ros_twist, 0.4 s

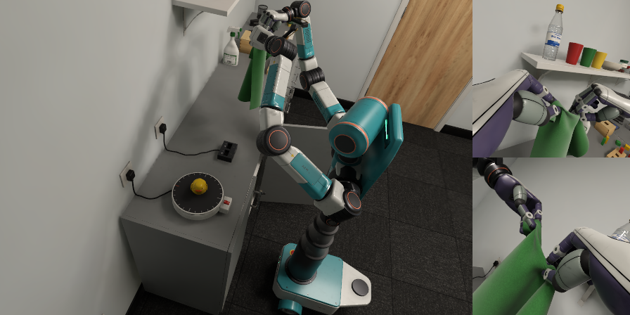R 519 -367 1436, 45 52 -73, 48 55 68, 0, tips 15 38 122, 24 49 119, 6 50 124, -8 29 64, -17 31 56. L 499 -279 1475, 7 -85 -52, -95 10 -29, 0, tips 18 -48 122, 22 -59 122, 5 -43 121, -12 -48 119, -28 -50 106. Camera 303 941 2086, 13 -66 -74, -95 -28 9

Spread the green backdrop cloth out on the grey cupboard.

right_twist: {linear: {x: 0.000, y: 0.000, z: 0.000}, angular: {x: 0.00, y: 0.00, z: 0.00}}
right_gripper: {position: 0.000}
right_thumb: {thumb_x: -0.007, thumb_y: -0.028, thumb_z: 0.028}
right_index: {index_x: 0.007, index_y: 0.022, index_z: 0.013}
right_middle: {middle_x: 0.003, middle_y: 0.025, middle_z: 0.016}
right_ring: {ring_x: 0.001, ring_y: -0.001, ring_z: 0.008}
right_little: {little_x: -0.001, little_y: 0.000, little_z: 0.003}
left_twist: {linear: {x: 0.000, y: 0.000, z: 0.000}, angular: {x: 0.00, y: 0.00, z: 0.00}}
left_gripper: {position: 0.000}
left_thumb: {thumb_x: 0.000, thumb_y: 0.000, thumb_z: 0.000}
left_index: {index_x: 0.000, index_y: 0.000, index_z: 0.000}
left_middle: {middle_x: 0.000, middle_y: 0.000, middle_z: 0.000}
left_ring: {ring_x: 0.000, ring_y: 0.000, ring_z: 0.000}
left_little: {little_x: 0.000, little_y: 0.000, little_z: 0.000}
